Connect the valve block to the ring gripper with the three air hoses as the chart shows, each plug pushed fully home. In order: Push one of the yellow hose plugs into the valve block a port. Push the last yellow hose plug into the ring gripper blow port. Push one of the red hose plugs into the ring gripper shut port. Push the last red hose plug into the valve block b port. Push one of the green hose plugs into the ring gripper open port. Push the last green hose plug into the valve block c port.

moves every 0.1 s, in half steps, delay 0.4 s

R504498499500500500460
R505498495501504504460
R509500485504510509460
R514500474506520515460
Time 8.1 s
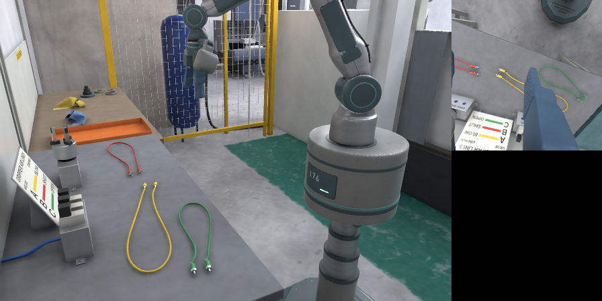C522 R475571542499600500547500412090e565475539

R520502462507526521500
R522504454506530525500
R524504449505532528500
R524504447503532528500
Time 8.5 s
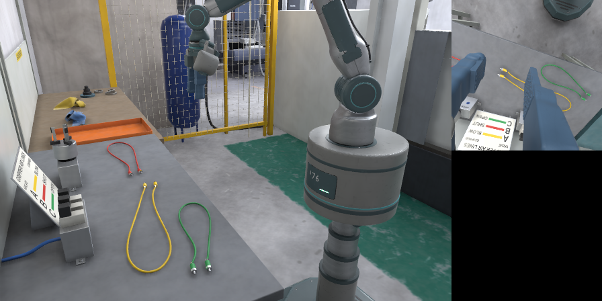C522 R476572541496600502543504410050e566474538

R524504447503530528500
R524506447501530529500
R524504449499530529500
R524504449497530530500
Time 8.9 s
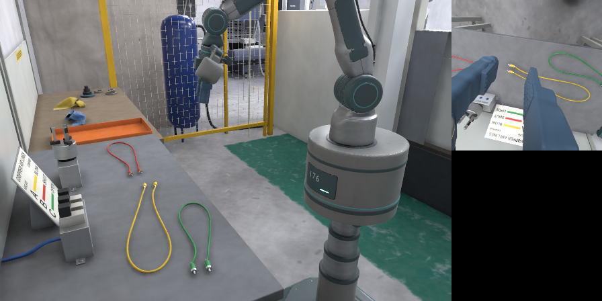C522 R479573531480597509521513403042e577470535

R524504449497528530500
R524506449497528530500
R524504449496528532500
R523502451494526532500
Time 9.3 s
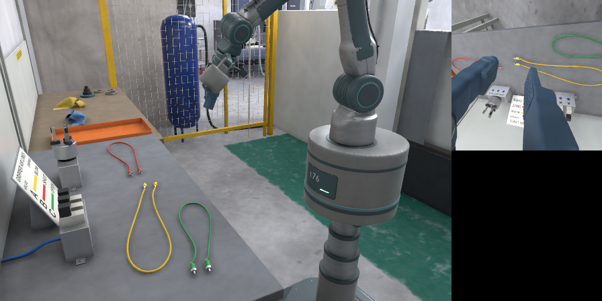C522 R484575521463592516497516401042e586468532

R521502458492526533500
R515502470493522529500
R511500479493516520500
R505498488495508512500
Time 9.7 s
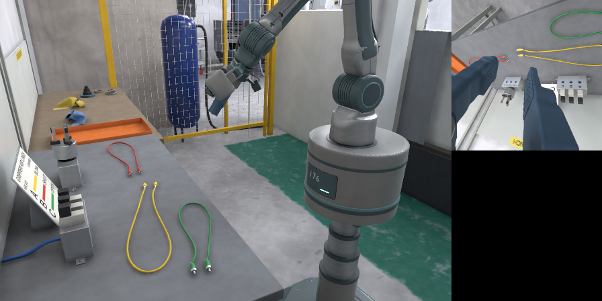C522 R488576510448582523475511404042e591467529

hold
hold
hold
hold
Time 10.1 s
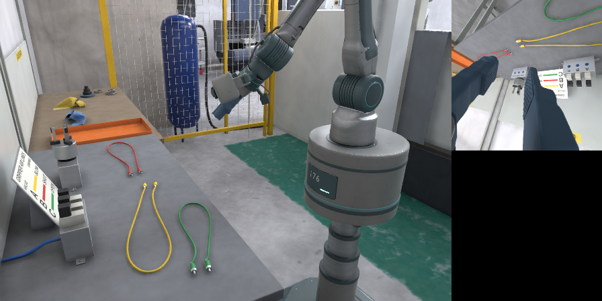C522 R491577503438574527461500408042e591467526

hold
R505496503
hold
hold
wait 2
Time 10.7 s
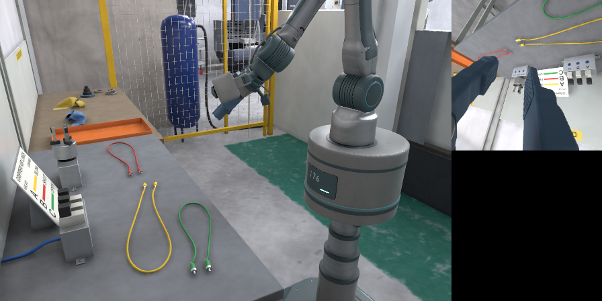C522 R491577503437573526461500408042e591467525

B501498500
B504492500
B508484500
B513475500
B517466500
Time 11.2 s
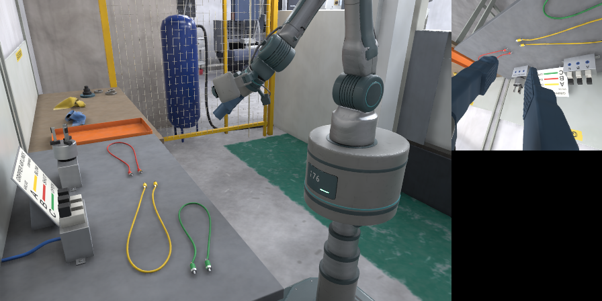C522 R491576504437573526461500408042e592467526

B521459501
B524453501
B527447500
B530441500
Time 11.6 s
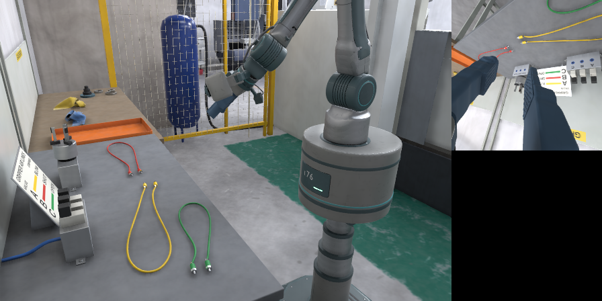C522 R485576508437573527461500408042e586467529

B532438500
B533435501
B534434501
B534434501
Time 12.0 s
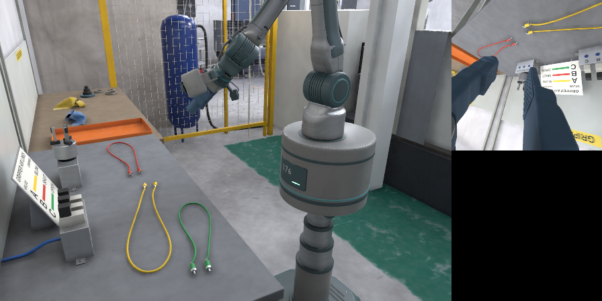C522 R466576520437573527461500408042e569467541

B533435500
B532436500
B531440500
B529444500
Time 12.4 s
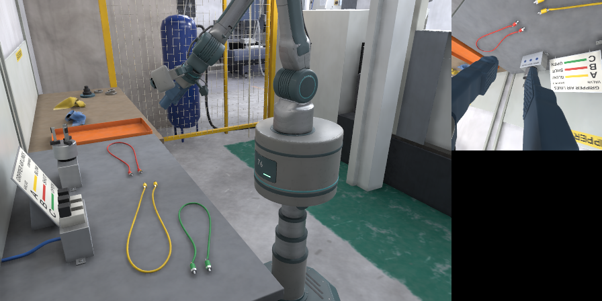C522 R442576537437573526461500408042e545467557

B526450500
B522456501
B519463501
B515470500
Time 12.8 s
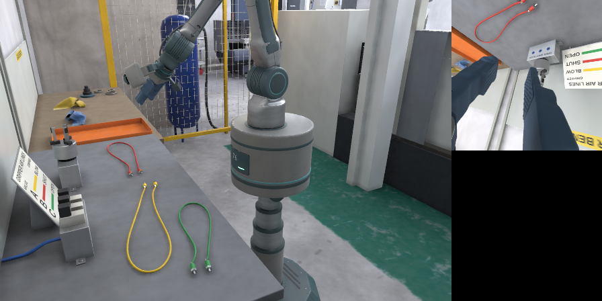C522 R418576553437573526461499408042e521467574

B511479500
B506488500
hold
hold
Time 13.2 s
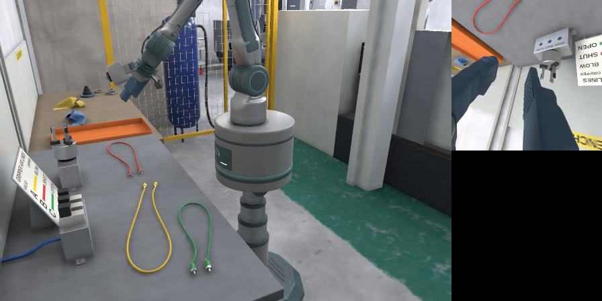C522 R402576564437573526461499408042e504467586

hold
hold
hold
hold
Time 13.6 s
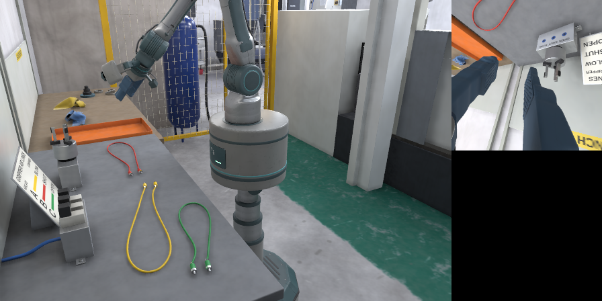C522 R398576567437573526461500408042e499467589

hold
R502500501
R502506501e498510499
R502518501e498522499
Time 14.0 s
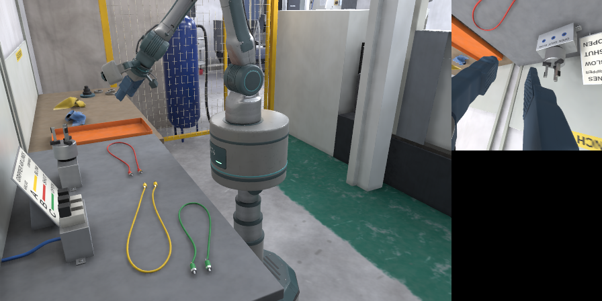C522 R398576567437573526461500408042e498467589

R502530501e498534499
R502540501e495542497
R502550501e492546494
R502550501e492546494
R500544500e495544497
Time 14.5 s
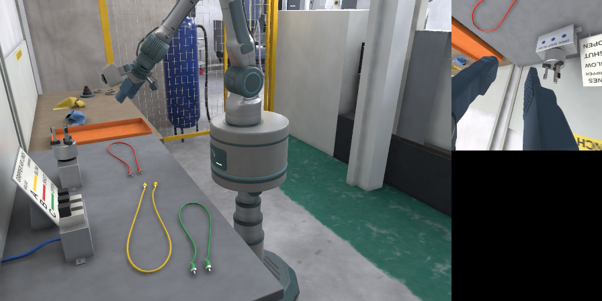C522 R398579567437573526461500408042e498469589

R502540500e498544499
R502542501e498544499
R502540501e500544500
R500540502e500546500
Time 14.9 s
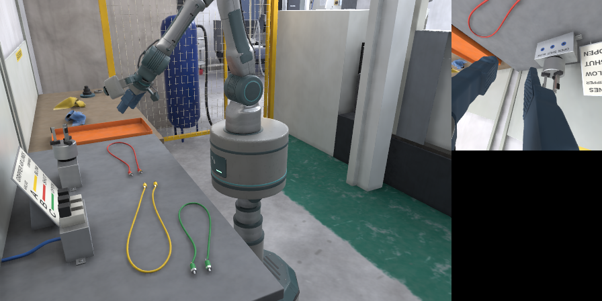C522 R398590567437573526461500408042e497478588

R502540501e500546500
R502542501e498546499
R502542501e498544499
R502542500e498544499
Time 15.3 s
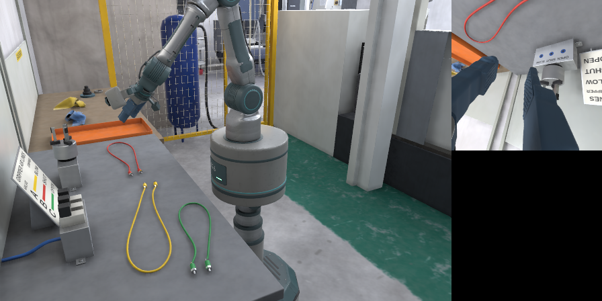C522 R398598566437573526461500408042e497487588

R502542501e498544499
R502540501e498544499
R500540502e498544499
R500540500e498544499
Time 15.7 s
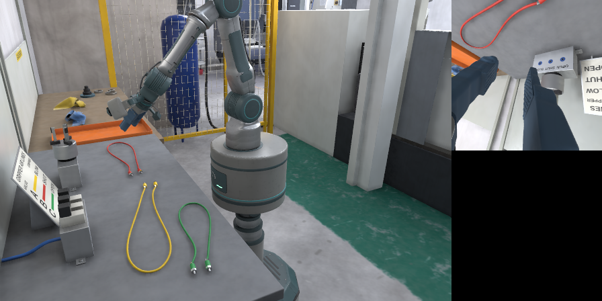C522 R398607567437573526461500408042e498496588

R502540501e500544500
R502532501e505542503
R502520501e505534505
hold
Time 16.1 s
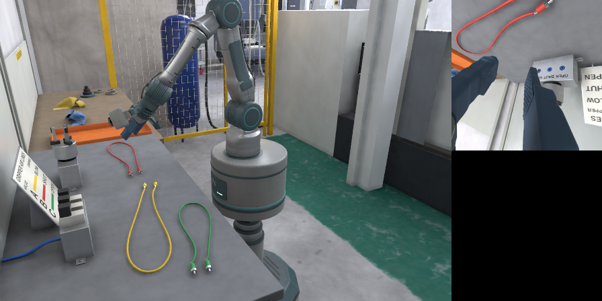C522 R398616567437573526461500408042e498505588

hold
hold
hold
hold
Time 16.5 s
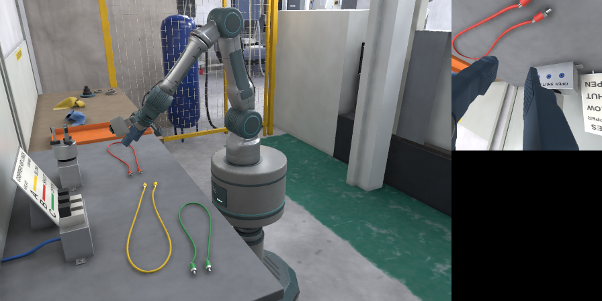C522 R398622567437573526461500408042e498513589

R509502494492504502500
R516504488486508503500
R528506479479514507500
R534508471473518509500
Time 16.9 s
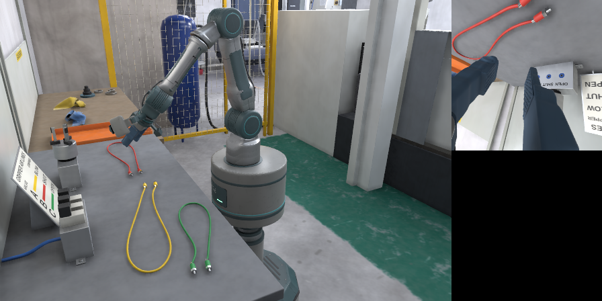C522 R398622566437573526461500408042e499513589

R540512463469520508500
R540512463469522508500
R542516463469522508500
R540518463469522508500
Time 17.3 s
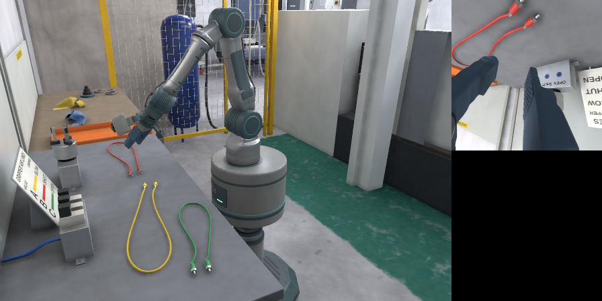C522 R402624563436574523455488412042e500513589

R541520465470524503500
R541520465471524499500
R541522465470522495500
R541526467470520489500
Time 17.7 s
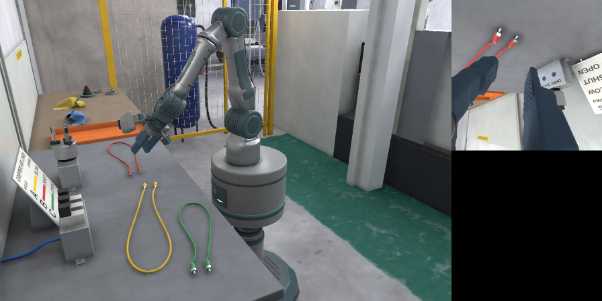C522 R410627555435574516444467424042e503513589

R541532467471520484500
R539536468472518480500
R536540471473516476500
R532542478475514473500
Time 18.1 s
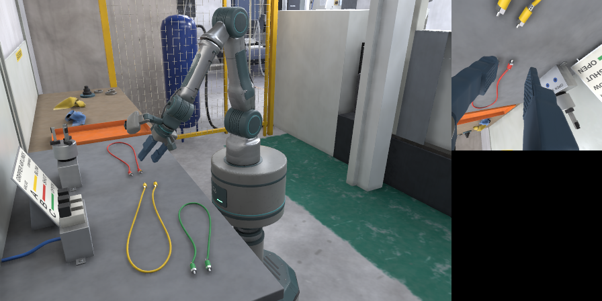C522 R418631548438578511432453443042e503513588

R525542484479514472500
R519540487479514472500
R513530493484510477500
R506518499488506484500
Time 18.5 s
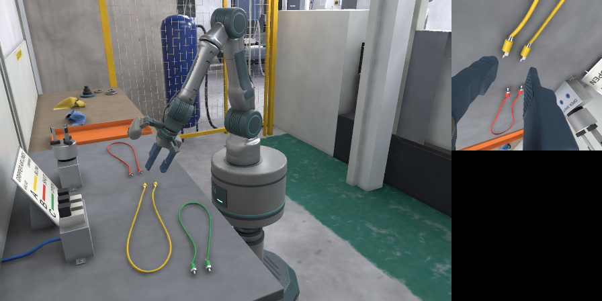C522 R425639541451587503419455462042e502513586

R504506499
R502502501
hold
hold
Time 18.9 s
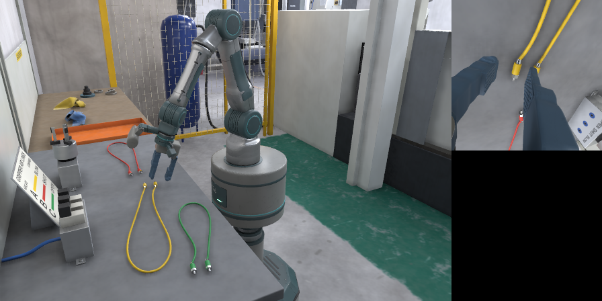C522 R428647539466594495410466474042e497514583

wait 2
R495510497500500498478
R490524494500502498500
R493532496
R498532500
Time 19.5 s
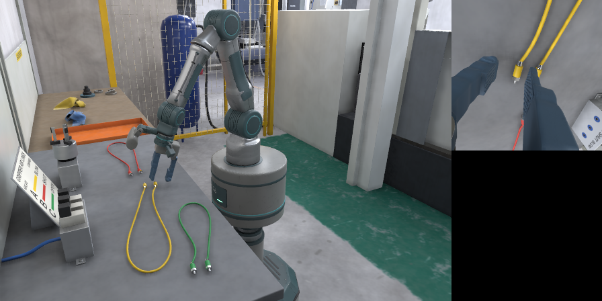C522 R429648539468594493409467475042e496515583

R502526501
R502522501
R500514500
hold
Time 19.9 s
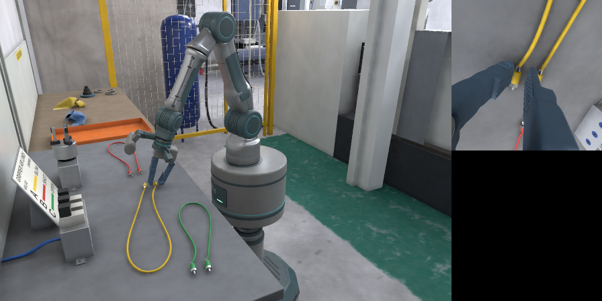C522 R427653538469595494408468476020e492516580

R498510500500500502482
R496510501500500502500
hold
hold
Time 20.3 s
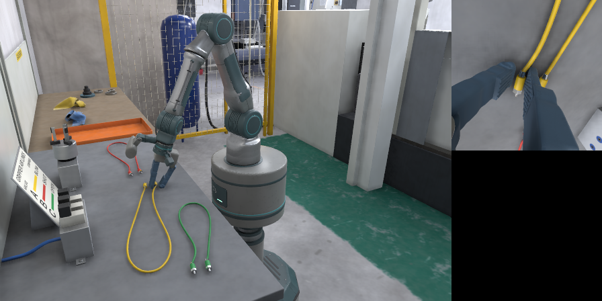C522 R428656538469595493408468476018e489517578

hold
hold
hold
hold
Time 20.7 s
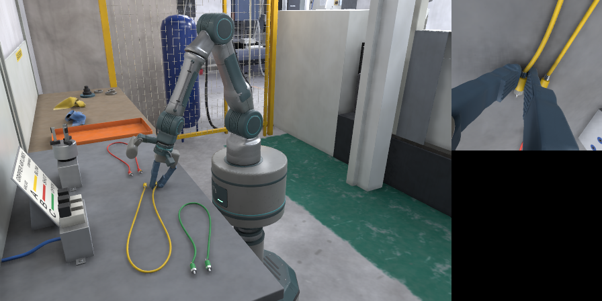C522 R428656538469595493408468476010e489518577

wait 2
R491494498501494506500
R489476499503486512500
R493448498502476518500
R495426495501470522500
R491416490504468524500
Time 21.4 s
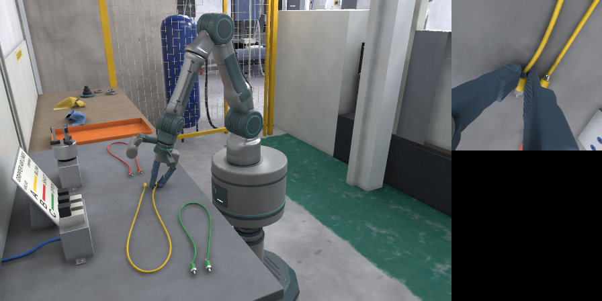C522 R428656538469595492409468475010e489517578

R483418481506468523500
R472422470508466523500
R465432459509466520500
R458450448511466520500
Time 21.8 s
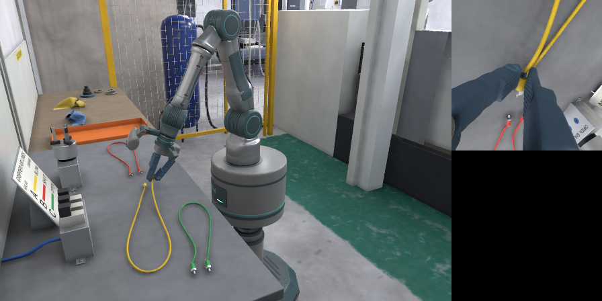C522 R426646537458590488419457459010e496515583

R454466439513466518500
R458480430513466518500
R466486422512466516500
R482492418514464515500
